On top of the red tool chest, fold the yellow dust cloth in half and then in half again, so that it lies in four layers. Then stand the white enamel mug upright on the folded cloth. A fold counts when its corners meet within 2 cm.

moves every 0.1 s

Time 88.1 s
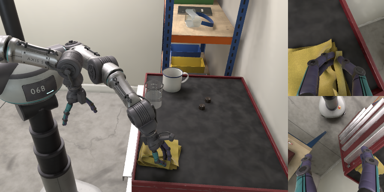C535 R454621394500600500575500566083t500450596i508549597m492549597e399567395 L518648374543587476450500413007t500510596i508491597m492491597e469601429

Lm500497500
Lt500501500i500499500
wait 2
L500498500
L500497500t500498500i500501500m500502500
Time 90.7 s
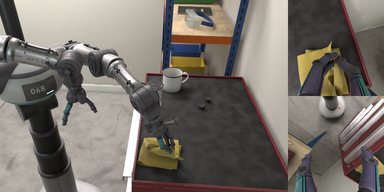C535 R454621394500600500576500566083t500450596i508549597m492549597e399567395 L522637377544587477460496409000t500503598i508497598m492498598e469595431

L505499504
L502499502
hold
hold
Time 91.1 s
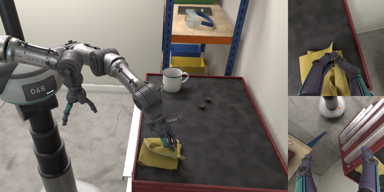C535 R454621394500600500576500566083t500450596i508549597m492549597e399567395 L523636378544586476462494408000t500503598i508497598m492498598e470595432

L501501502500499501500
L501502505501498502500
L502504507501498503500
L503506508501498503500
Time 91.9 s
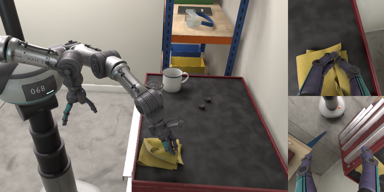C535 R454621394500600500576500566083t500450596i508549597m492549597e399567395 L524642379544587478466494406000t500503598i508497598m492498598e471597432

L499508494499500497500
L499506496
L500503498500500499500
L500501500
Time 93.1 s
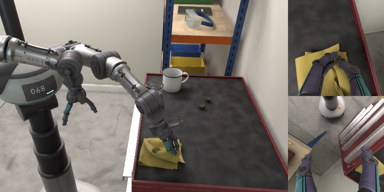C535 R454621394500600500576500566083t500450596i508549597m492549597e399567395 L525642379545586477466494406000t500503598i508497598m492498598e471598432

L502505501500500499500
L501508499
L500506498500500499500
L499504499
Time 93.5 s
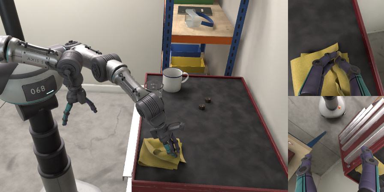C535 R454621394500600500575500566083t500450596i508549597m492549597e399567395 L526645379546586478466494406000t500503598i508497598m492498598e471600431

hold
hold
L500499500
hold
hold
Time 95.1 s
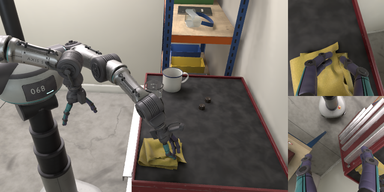C535 R454621394500600500576500566083t500450596i508549597m492549597e399567395 L526645379546586478466494406012t500512596i508489597m492489597e471600431

L500489500t500498500i500501500m500502500
L499485501499500501500t500497499
L498484502499500503500t500493497i500505498m500505498
L496488503498499508500t500499500i500500501m500501500
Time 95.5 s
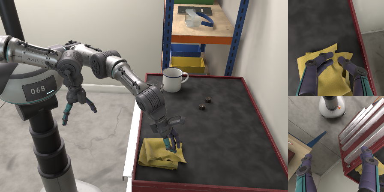C535 R454621394500600500576500566083t500450596i508549597m492549597e399567395 L525638379543587477466492406005t500508595i508491596m492492596e471597432

L493494505496498512500t500497499i500502499m500503499
L492498507495498514500t500502502i500499501m500499501
L492498507495498515500t500502501
L492499507495498516500i500500501
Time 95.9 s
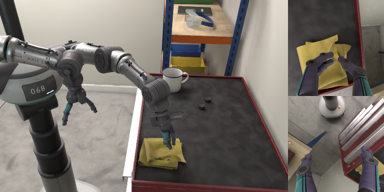C535 R454621394500600500576500566083t500450596i508549597m492549597e399567395 L522638382525593471472479406007t500509596i508490597m492491597e474595435

L492499507495498515500
L493499505496499512500
L495500504498499508500
L498500502499499505500
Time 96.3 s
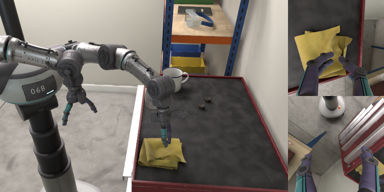C535 R454621394500600500576500566083t500450596i508549597m492549597e399567395 L519637384511594467478470407008t500510596i508491597m492491597e477594439

L499500501
hold
hold
L500502499500503497500t500501500i500499500m500498500e502499503
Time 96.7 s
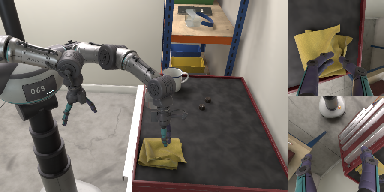C535 R454621394500600500576500566083t500450596i508549597m492549597e399567395 L519638384510594467478470407008t500510596i508491597m492491597e477594439

L499505498500505494500t500502500i500498500
L499507498500508490500m500498500
L498509498501510488500
L498510497501511487500
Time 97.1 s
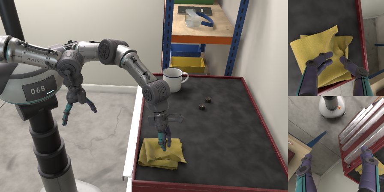C535 R454621394500600500576500566083t500450596i508549597m492549597e399567395 L518641383520592466462475411012t500512596i508489597m492489597e477591440

L498510497500511487500
L499510497500509489500
L499509498500507491500
L499510499500504494500
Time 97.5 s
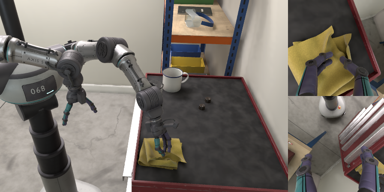C535 R454621394500600500576500566083t500450596i508549597m492549597e399567395 L518646382529588463448482417012t500512596i508489597m492489597e476588440

L499510500
L500508500
L500506500
hold
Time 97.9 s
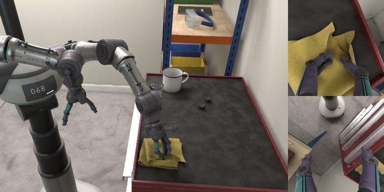C535 R454621394500600500575500566083t500450596i508549597m492549597e399567395 L518649381530588462448482417012t500512596i508489597m492489597e476590440

hold
L500500500
L500500500501500500500
L500501500502499499500
L500501499504498499500t500502500i500498500m500497501
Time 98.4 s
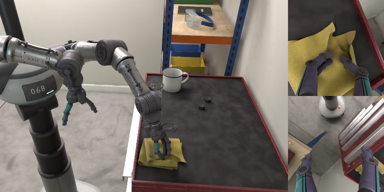C535 R454621394500600500576500566083t500450596i508549597m492549597e399567395 L518649382531588465448485416011t500512596i508489597m492490596e475590439

L499501498504498499500i500497500m500495501
L498501497504498498500i500498500
L498501497503498498500t500504500i500496500m500493501
L498501497503499499500t500501500i500499500m500495501
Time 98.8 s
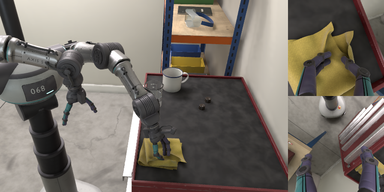C535 R454621394500600500576500566083t500450596i508549597m492549597e399567395 L518649380534589470450490414019t500515596i508486597m492485597e473591436

L499501498502499499500t500504500i500496500m500492500
L499501497502499499500t500501500i500498500m500495500
L498501497502499499500t500504500i500495500m500492500
L499501497502499499500t500502500i500498500m500495501
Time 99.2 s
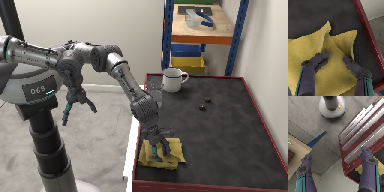C535 R454621394500600500576500566083t500450596i508549597m492549597e399567395 L517649379536590474451494413026t500518596i508482597m492480596e471593434

L499501498t500505500i500496500m500492500
L499501498501499500500t500502500i500498500m500495501
L499501497501499500500t500505500i500495500m500492500
L498501497501499499500t500502500i500498500m500494501
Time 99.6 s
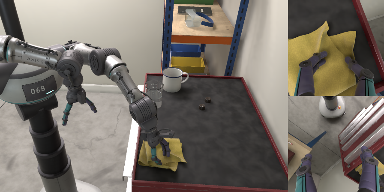C535 R454621394500600500576500566083t500450596i508549597m492549597e399567395 L517649378537590476453496412034t500522596i508478597m492476596e471595432

L498501497502499499500t500505500i500495500m500492500
L499501497502499499500t500502500i500498500m500495501
L499501498501499499500t500505500i500495500m500493500
L499501498501499499500t500502500i500498500m500495501
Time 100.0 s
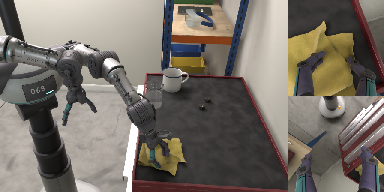C535 R454621394500600500575500566083t500450596i508549597m492549597e399567395 L516649377539590479454499411042t500526596i508475597m492471596e469596431

L499501497t500505500i500495500m500493500
L499501497501499500500t500503500i500498500m500495500
L499501498t500505500i500495500m500494500
L499501498t500503500i500497500m500496500
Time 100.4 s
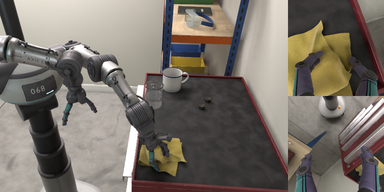C535 R454621394500600500576500566083t500450596i508549597m492549597e399567395 L515649376539590481455501411051t500530596i508471597m492466597e468599429

L499501498501500500500t500505500i500494500m500494500
L499501497t500508500i500492499m500491499
Li500492500m500490499
hold
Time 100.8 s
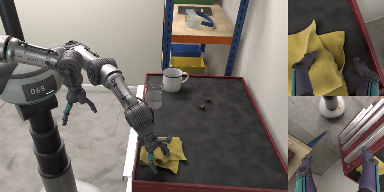C535 R454621394500600500575500566083t500450596i508549597m492549597e399567395 L515650375539590482455502411067t500538596i508463597m492457596e468602428

Li500498500
Lt500501500m500499500
Lm500502501
L500498500m500504501
L500493500t500498500i500501500
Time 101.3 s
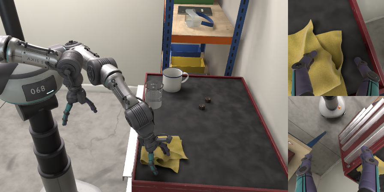C535 R454621394500600500575500566083t500450596i508549597m492549597e399567395 L515650375539590482455502411069t500539596i508462597m492456596e468602428

L500488500t500493501i500504501m500507502
L500484501500501500500t500500499i500501500m500503501
L501484502499503501500t500498499i500503499m500505500
L502490503499505502500t500496499i500506499m500507499
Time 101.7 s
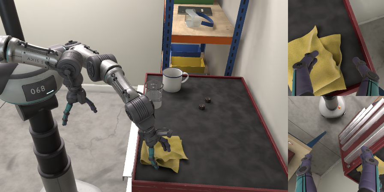C535 R454621394500600500576500566083t500450596i508549597m492549597e399567395 L515644375538590480453501412062t500536596i508464597m492461597e468598429

L503495504499507502500t500492500i500509499m500509499
L503497504499507503500t500491500i500511500m500510500
L502497504498507503500t500493500i500511500m500511500
L502497504498508503500t500495500i500512500m500512500
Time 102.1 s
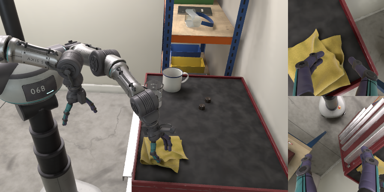C535 R454621394500600500576500566083t500450596i508549597m492549597e399567395 L516642377532591475444497417042t500527596i508475597m492473597e471595432

L502497504498508503500t500495500i500512500m500512500
L503497503499507503500t500494500i500510500m500512500
L503497504499507502500t500492500i500505500m500505500
L502497504499507502500t500490500i500503500m500505500
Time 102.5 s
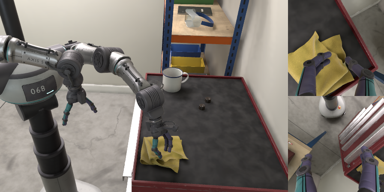C535 R454621394500600500576500566083t500450596i508549597m492549597e399567395 L518641378525592470435493424023t500521596i508487597m492486597e473594435

L502497504498507503500t500497499i500503499m500503499
L503498504498508503500t500500501i500501500m500501500
L503498504499507503500t500498500m500502500
L502498503499505502500t500499500m500501500
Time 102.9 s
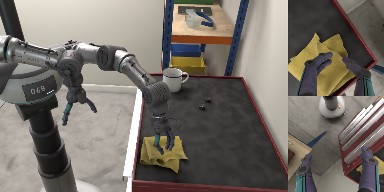C535 R454621394500600500576500566083t500450596i508549597m492549597e399567395 L519640380518592465428489432017t500516596i508489597m492488597e476595438

L501498502499504502500t500494498i500504499m500505499
Lt500498500i500501500m500501500
Lt500499500i500501500
Lt500495499i500503499m500503499
Lt500499500i500499500m500499500
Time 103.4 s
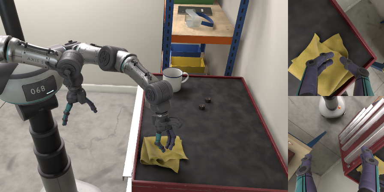C535 R454621394500600500575500566083t500450596i508549597m492549597e399567395 L519640380515592464426487434008t500511595i508491596m492491596e477596438

L499501500500501500500
L498505499501503500500
L496510498501506500500t500501501
L495514497500509500500
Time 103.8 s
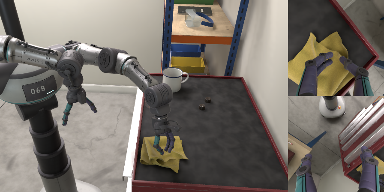C535 R454621394500600500576500566083t500450596i508549597m492549597e399567395 L518643379513592464422487439011t500512596i508490596m492489596e477597438

L495516498500509500500
L497514499501506500500
L498511499
L499507499
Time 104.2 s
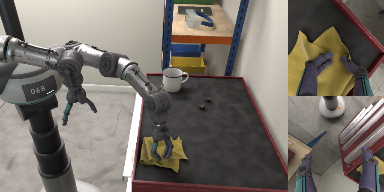C535 R454621394500600500576500566083t500450596i508549597m492549597e399567395 L517648379510593464417488445011t500512596i508489596m492489596e477601437

L499505500500500499500t500502500i500497501m500497501
L499502499502499497500
L498501498504497495500
L497501498504497495500t500504500i500496500m500493501
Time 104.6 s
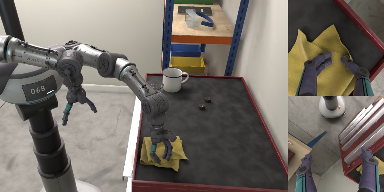C535 R454621394500600500575500566083t500450596i508549597m492549597e399567395 L516649378516593467418494443015t500514596i508487597m492488596e476600436

L497501498503498496500t500502500i500498500m500495501
L497501498502499497500t500504500i500496500m500492501
L497501498t500501500i500499500m500494501
L497501498501499499500t500504500i500496500m500492500
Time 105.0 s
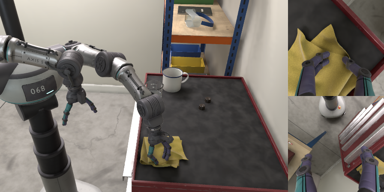C535 R454621394500600500576500566083t500450596i508549597m492549597e399567395 L515649378520593470419498441022t500517596i508484597m492483597e474599435

L498501498t500503500i500498500m500494500
L498501498t500507500i500495500m500492500
L498501499500500499500t500504500i500498500m500494501
L497501499t500508500i500496500m500492501
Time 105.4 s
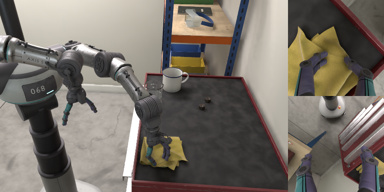C535 R454621394500600500575500566083t500450596i508549597m492549597e399567395 L514649377521593471419500441029t500520596i508480597m492479596e474598434

L497501498t500506500i500498500m500493501
L498500498t500509500i500495500m500490500
L498501499t500502500i500497499m500493500
L498501499t500503500i500494500m500491500
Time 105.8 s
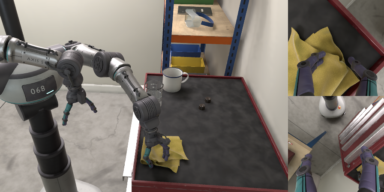C535 R454621394500600500576500566083t500450596i508549597m492549597e399567395 L513650376521593471419500441042t500527596i508476597m492472596e473598433

L498500498t500501500i500496500
L497500498t500505500i500494500m500490500
Lt500502500i500497500m500494500
L498500499t500505500i500495500m500493500
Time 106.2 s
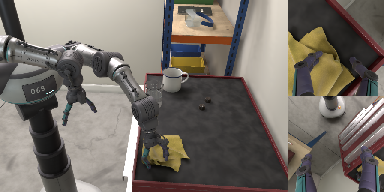C535 R454621394500600500575500566083t500450596i508549597m492549597e399567395 L512649375521593471419500441052t500531596i508471597m492464596e472598433

L498501498t500507500i500493500m500492499
Lt500506500
L500500500m500496500
hold
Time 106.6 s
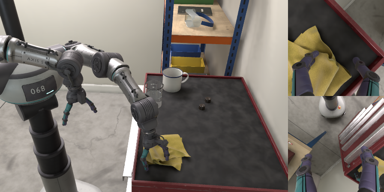C535 R454621394500600500575500566083t500450596i508549597m492549597e399567395 L512650375521593471419500441065t500537596i508464597m492457596e472598433

Lm500501501
Lt500499500m500500501
L500496500i500501500m500506501
L500491500m500507501
L500486501500499500500t500496500i500505500m500510500
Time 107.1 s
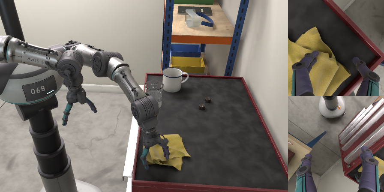C535 R454621394500600500575500566083t500450596i508549597m492549597e399567395 L512648375521593471419500441061t500536596i508465597m492461597e472597433

L501483502500497500500t500492500i500508500m500510500
L504486502499493499500t500491500i500510500m500511500
L506493503499490499500t500493500i500511500m500511500
L506496504499488499500t500495500i500511500m500512500
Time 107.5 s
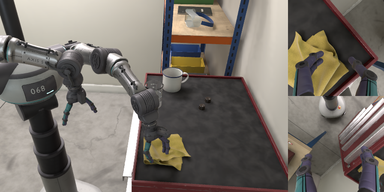C535 R454621394500600500576500566083t500450596i508549597m492549597e399567395 L513643376524593472425500434042t500527596i508475597m492474597e471595433

L506497505499488498500t500495500i500512500m500512500
L506497504499488498500t500494500i500505500m500507500
L507497504499488499500t500492500i500506500m500505500
L507497504499488499500t500495500m500504500
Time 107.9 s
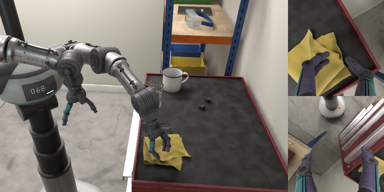C535 R454621394500600500576500566083t500450596i508549597m492549597e399567395 L516641378531592476439500421025t500521596i508484597m492484597e471594433

L507498505499487499500t500495500m500503500
L507498505499487498500t500498499i500502499
L506497504499488498500t500493498i500505498m500505498
L505497503499490499500t500498500i500499500m500501500
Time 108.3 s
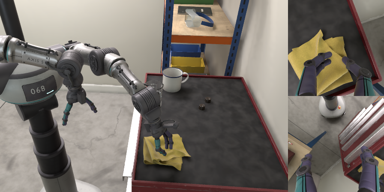C535 R454621394500600500576500566083t500450596i508549597m492549597e399567395 L519640380537591481454500411016t500515595i508488596m492488597e470595432

L504498503499492499500t500499500i500501500m500501500
Lt500501501i500498501m500498501
L501499500
L500499500500499500500
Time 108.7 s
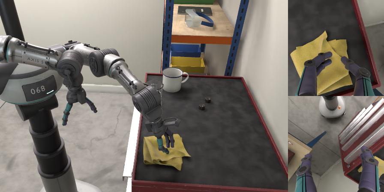C535 R454621394500600500576500566083t500450596i508549597m492549597e399567395 L521640380539590483461500408015t500514596i508488597m492487597e470595432

hold
hold
L499501503501499502500i500499500m500499500
L498502506502497504500t500504500i500495500m500495500
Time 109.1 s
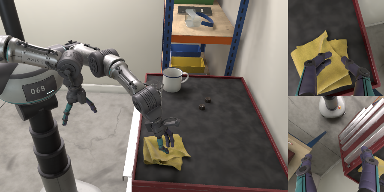C535 R454621394500600500576500566083t500450596i508549597m492549597e399567395 L520640381539591484462500407016t500515596i508487597m492487597e470596432

L497503509503494505500t500507500i500492500m500492500
L496504511503492507500t500510500i500490500m500490500
L495504513503492508500t500510500i500489500m500489500
L495504513503492508500
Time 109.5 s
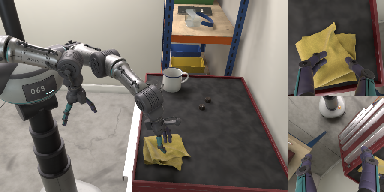C535 R454621394500600500576500566083t500450596i508549597m492549597e399567395 L519642385531595492472501404035t500524596i508477597m492477597e471596432

L495505512504492507500
L495507511504493507500
L497511508502495505500
L498515505501497503500
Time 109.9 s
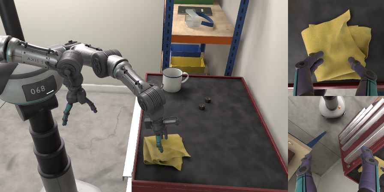C535 R454621394500600500576500566083t500450596i508549597m492549597e399567395 L517645390522598499482503402043t500528596i508473597m492473597e472597433

L499514502
L499511501
L500506501500502500500
L501502501500505501500
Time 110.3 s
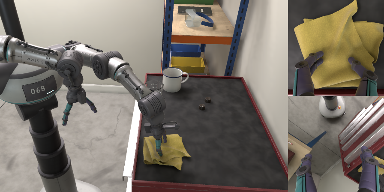C535 R454620394500600500576500566083t500450596i508549597m492549597e399567395 L517650391521598499482503402044t500528596i508473597m492472597e473598433

L503501503500510502500
L505501505500515503500
L506502506501517503500
L506502506501518503500
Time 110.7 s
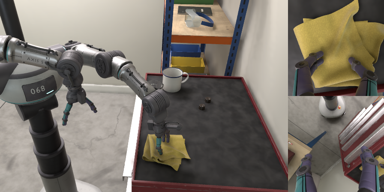C535 R454621394500600500576500566083t500450596i508549597m492549597e399567395 L518650392517599496463503407044t500528596i508473597m492473597e475599435

L506501506501519502500
L505501507501519502500
L505502507500519501500
L505502506500519501500
